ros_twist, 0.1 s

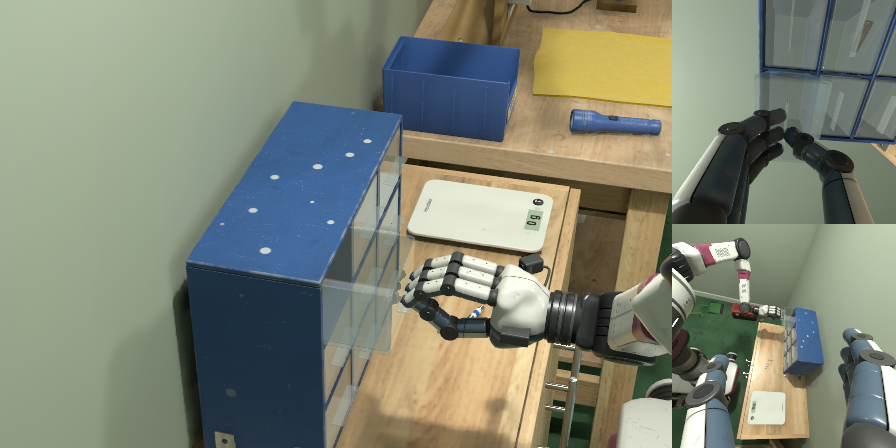R 440 -154 711, 13 81 -57, 94 8 32, 126, tips 0 -75 145, 23 74 147, 0 74 147, -23 74 147. L 520 341 252, 100 0 0, 0 0 -100, 0, tips 0 9 144, 23 -6 146, 0 -6 146, -23 -6 146. Camera 325 1346 1040, 23 -80 -56, -96 -27 -1

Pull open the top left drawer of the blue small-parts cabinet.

right_twist: {linear: {x: 0.000, y: 0.000, z: 0.000}, angular: {x: 0.00, y: 0.00, z: 0.00}}
right_gripper: {position: 0.126}
right_thumb: {thumb_x: 0.000, thumb_y: 0.000, thumb_z: 0.000}
right_index: {index_x: 0.000, index_y: 0.000, index_z: 0.000}
right_middle: {middle_x: 0.000, middle_y: 0.000, middle_z: 0.000}
right_ring: {ring_x: 0.000, ring_y: 0.000, ring_z: 0.000}
left_twist: {linear: {x: -0.105, y: 0.001, z: 0.000}, angular: {x: 0.00, y: 0.00, z: 0.00}}
left_gripper: {position: 0.000}
left_thumb: {thumb_x: 0.000, thumb_y: 0.000, thumb_z: 0.000}
left_index: {index_x: 0.000, index_y: 0.000, index_z: 0.000}
left_middle: {middle_x: 0.000, middle_y: 0.000, middle_z: 0.000}
left_ring: {ring_x: 0.000, ring_y: 0.000, ring_z: 0.000}
